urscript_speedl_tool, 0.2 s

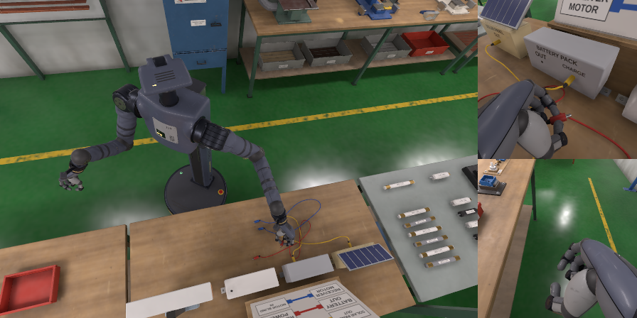R -702 1136 423, 9 90 -43, -99 14 9, 11, tips 17 29 106, 18 66 108, 6 44 74, -10 40 66, -22 39 60. L 327 1265 211, -21 86 -47, -94 -4 35, 2, tips 17 -34 107, 18 -56 108, 6 -45 64, -10 -43 57, -22 -42 52. Base. Camera 1310, 7 87 49, 100 -8 0

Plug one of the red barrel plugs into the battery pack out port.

speedl(in_tool([0.000, 0.000, 0.000, 0.00, 0.00, 0.00]), a=5) # right
rq_move(225) # right
set_thumb([0.000, 0.000, 0.000]) # right
set_index([0.000, 0.000, 0.000]) # right
set_middle([0.000, 0.000, 0.000]) # right
set_ring([0.000, 0.000, 0.000]) # right
set_little([0.000, 0.000, 0.000]) # right
speedl(in_tool([-0.053, -0.115, -0.030, 0.25, 0.07, -0.72]), a=5) # left
rq_move(255) # left
set_thumb([0.000, 0.000, 0.000]) # left
set_index([0.000, 0.000, 0.000]) # left
set_middle([0.000, 0.000, 0.000]) # left
set_ring([-0.005, 0.001, -0.005]) # left
set_little([0.000, 0.000, 0.000]) # left
set_base([0.000, 0.000, 0.00])
